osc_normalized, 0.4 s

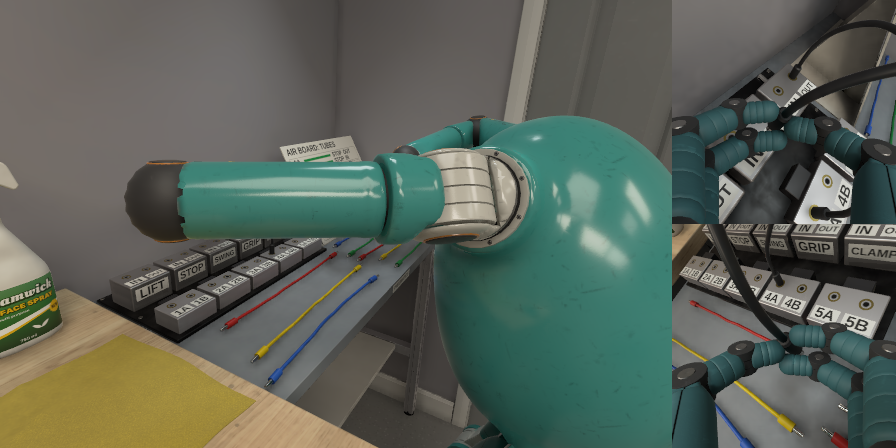R 459 27 972, 39 70 -59, 69 -65 -31, 0, tips 0 -8 130, 12 12 132, -12 3 129. L 633 162 979, 49 -71 -51, -66 -68 32, 0, tips 0 9 130, 12 -12 132, -12 -5 129. Base. Camera -151 655 1262, 65 -69 -33, -72 -69 3

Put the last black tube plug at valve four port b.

[0.036, 0.091, 0.017, 0.163, -0.033, -0.041, 1.00, 0.000, -0.012, 0.012, 0.000, 0.007, 0.013, 0.000, 0.006, 0.000, 0.180, -0.260, -0.085, 0.000, 0.000, 0.000, 1.00, 0.000, 0.000, 0.000, 0.000, 0.005, -0.006, 0.000, 0.000, 0.000, 0.000, 0.000, 0.000]
